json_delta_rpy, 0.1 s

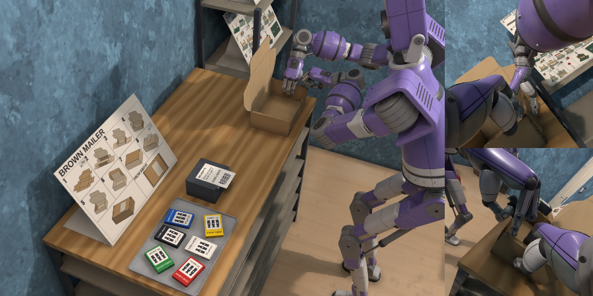R 480 -225 860, 1 7 -100, -3 100 7, 3, tips 14 39 123, 16 56 124, 4 57 124, -13 57 120. L 432 -218 910, 57 -3 -82, -82 5 -57, 0, tips 21 -44 80, 17 -48 125, 6 -43 74, -10 -40 66. Base. Camera 66 1389 2067, 30 -66 -68, -91 -41 0

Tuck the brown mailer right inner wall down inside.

{"right": {"grip": 0.00, "thumb": {"thumb_x": -0.9, "thumb_y": -0.6, "thumb_z": 0.7}, "ring": {"ring_x": 0.6, "ring_y": -0.7, "ring_z": -1.3}}, "left": {"position": {"x": 0.2, "y": 0.2, "z": -1.7}}}
